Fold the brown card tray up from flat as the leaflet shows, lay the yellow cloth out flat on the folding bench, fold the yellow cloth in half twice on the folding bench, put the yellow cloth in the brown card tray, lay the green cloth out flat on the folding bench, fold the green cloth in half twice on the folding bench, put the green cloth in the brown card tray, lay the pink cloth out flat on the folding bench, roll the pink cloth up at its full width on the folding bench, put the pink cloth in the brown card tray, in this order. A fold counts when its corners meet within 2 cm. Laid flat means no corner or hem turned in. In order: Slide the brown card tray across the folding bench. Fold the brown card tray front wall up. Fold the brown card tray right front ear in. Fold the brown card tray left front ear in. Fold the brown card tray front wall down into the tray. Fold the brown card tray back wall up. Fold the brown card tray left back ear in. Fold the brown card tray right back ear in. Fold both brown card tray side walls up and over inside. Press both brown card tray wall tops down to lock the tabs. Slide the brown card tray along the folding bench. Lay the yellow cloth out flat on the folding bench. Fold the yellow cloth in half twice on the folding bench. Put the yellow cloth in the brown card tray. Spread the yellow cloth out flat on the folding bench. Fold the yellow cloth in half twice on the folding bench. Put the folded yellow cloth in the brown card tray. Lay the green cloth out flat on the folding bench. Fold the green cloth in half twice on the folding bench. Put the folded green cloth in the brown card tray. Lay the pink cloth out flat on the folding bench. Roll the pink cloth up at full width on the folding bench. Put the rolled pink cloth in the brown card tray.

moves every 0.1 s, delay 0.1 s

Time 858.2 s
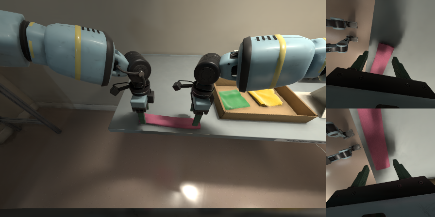C549 R532600324500600498506502600068e596520289 L481599326500600498507502600068e420512292 E500549

hold
R500499501
hold
L500500500
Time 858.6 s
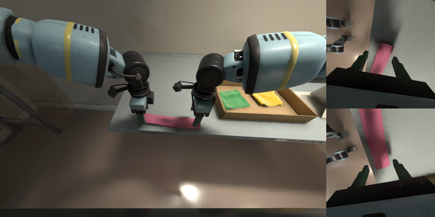C549 R532598323500600504506496600068e597518288 L481598326500600503507497600068e419511291 E500549

hold
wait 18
R500502496506500499500 L500503497506500500505e495500499
R500505493511500499503 L499506495512500500509e490500498
R499505491513500499500 L499506494514500499500e489502498
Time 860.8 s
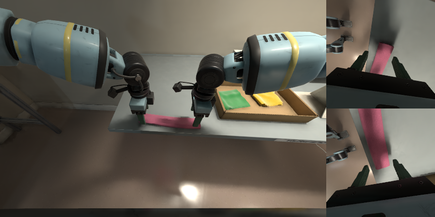C549 R532599322501600507506493600068e598517287 L481598325500600507507493600073e418511290 E500549

R500505491514500499500 L500506494514500499505e490503498
R500504492514500499495 L499506493513500499500e494501498
R500505492513500499500 L500505493513500499500e495503500
R499507494514500499500 L500508496514500499500e495510503
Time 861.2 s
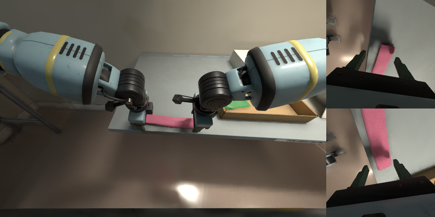C549 R532600319502596528506472596066e598514286 L480601322502596527506473596082e414512290 E500549

R499511497515500499500 L499512499515500499500
R500512499515500499500 L499513500515500499500
R500511499515500499500 L500512500515500499500
R500511498515500499500 L500513499515500499500
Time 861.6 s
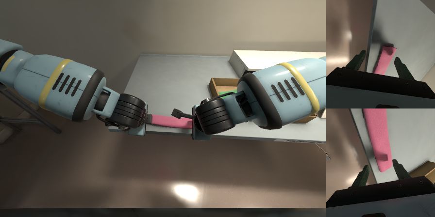C549 R532605317504587548506451587066e595516288 L480606321503588548506452588082e414516291 E500549

R499512499514499499500e494523510 L501513499514500499500
R499517500508499500500e500530508 L501516500509500499500
R499521500e500527506 L501520500
R500515500 L500516500
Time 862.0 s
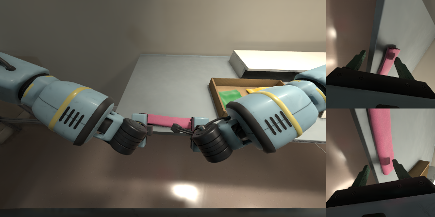C549 R532611317504577564504436577066e593526292 L480612321504577564505436577082e417524295 E500549

R501508500 L499509500
R500505500 L499506500
R500505499e503511500 L500505499
R500505496e505513500 L499503495
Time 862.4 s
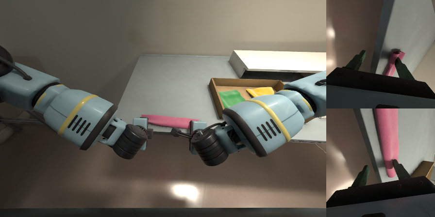C549 R532616317504576564505436576067e593531293 L480617321505576564505435576082e417529296 E500549

R500505493499500500500e504512500 L498503490e502500500
R500504491e502508500 L498503488
R500505491 L499503488
R500505491 L499503488
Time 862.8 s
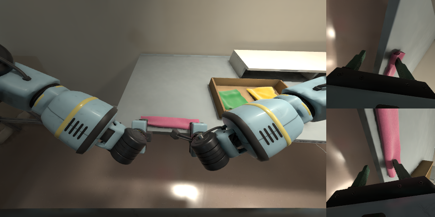C549 R532615315504575565505434575067e594534293 L480617318505576565505435576083e418528296 E500549

R500504490 L499502488
R500504490 L499502488
R500504491 L499503488
R500504490 L499503488
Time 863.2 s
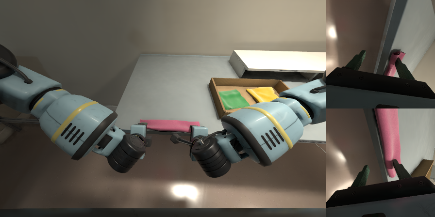C549 R531615311504575566505434575068e593536294 L480617313505576565505435576083e418529296 E500549

R500505490 L499503489
L499503492
hold
hold
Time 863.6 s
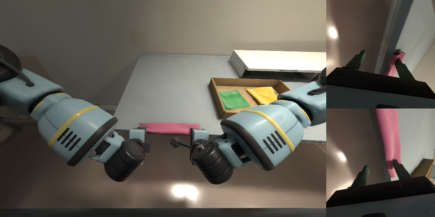C549 R531615309504575566505434575068e593536294 L479617309505576565505435575083e419530296 E500549

L500503499
R501505497
R501505496 L500503497
R501504495498500500493 L499502496499500500491
R501501497500500500500 L500499499501500500500
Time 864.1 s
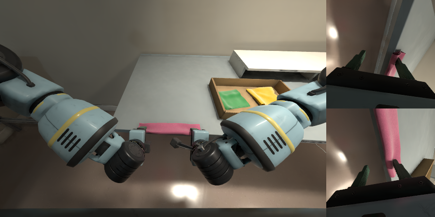C549 R531615308504575566505434575067e593537294 L480617309505576565505434575083e419530296 E500549

R501499500501500500493 L500496503502500500487
R501497504503500499500 L500495506504500500500e504495500
R500496505505500499492 L500494506505500500487e504496501
R500496506507500500500 L501493508507500500500e504500501
